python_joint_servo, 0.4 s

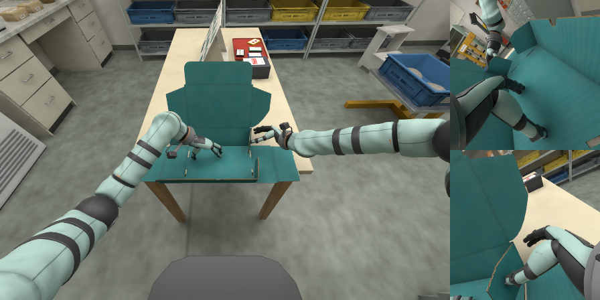R joints 83 56 -109 92 138 19 36, 589 -117 834, 14 89 -44, 91 -28 -29, 70, tips 12 -3 104, 18 80 105, 4 80 105. L joints 44 21 -23 82 91 -95 -21, 519 68 793, 1 -2 -100, -14 99 -2, 81, tips 13 8 102, 18 -89 104, 3 -89 105. Torso joints 220. Base. Head 0 45. Camera 150 -2 1334, 59 0 -80, 0 -100 0
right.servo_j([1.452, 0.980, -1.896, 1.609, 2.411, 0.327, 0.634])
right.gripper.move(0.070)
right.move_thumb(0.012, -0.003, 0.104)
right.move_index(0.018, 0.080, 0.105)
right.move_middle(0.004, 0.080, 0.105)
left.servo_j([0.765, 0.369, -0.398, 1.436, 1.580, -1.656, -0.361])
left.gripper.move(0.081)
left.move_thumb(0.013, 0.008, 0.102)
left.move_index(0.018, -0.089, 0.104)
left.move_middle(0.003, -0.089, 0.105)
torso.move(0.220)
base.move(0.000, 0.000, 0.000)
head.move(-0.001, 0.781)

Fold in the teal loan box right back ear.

right.servo_j([1.501, 0.869, -1.923, 1.543, 2.478, 0.282, 0.653])
right.gripper.move(0.045)
right.move_thumb(0.012, 0.011, 0.104)
right.move_index(0.018, 0.066, 0.105)
right.move_middle(0.004, 0.065, 0.105)
left.servo_j([0.759, 0.364, -0.404, 1.413, 1.565, -1.651, -0.370])
left.gripper.move(0.070)
left.move_thumb(0.016, 0.007, 0.102)
left.move_middle(0.004, -0.080, 0.107)
torso.move(0.219)
